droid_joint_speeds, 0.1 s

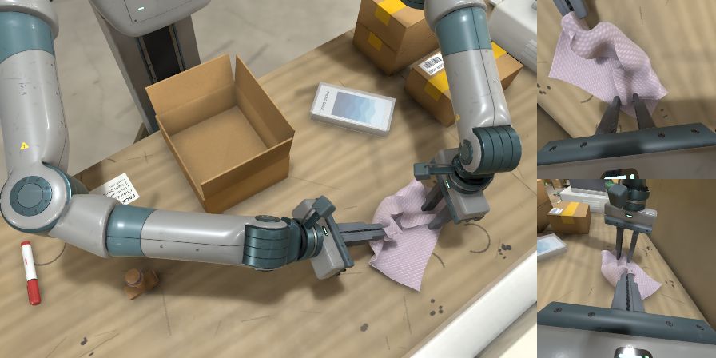R joints 73 24 -83 76 110 -35 -42, 760 69 77, 23 82 -53, 96 -28 0, 2. L joints 91 19 -111 50 -76 76 -86, 788 218 14, -1 1 -100, -90 43 2, 31. Torso joints 664. Camera 885 -258 809, -40 27 -88, 57 82 -1

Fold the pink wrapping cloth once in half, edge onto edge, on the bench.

[0.00, 0.00, 0.00, 0.00, 0.00, 0.00, 0.00, 1.00, 0.00, 0.00, 0.00, 0.00, 0.00, 0.00, 0.00, 0.74, 0.000]
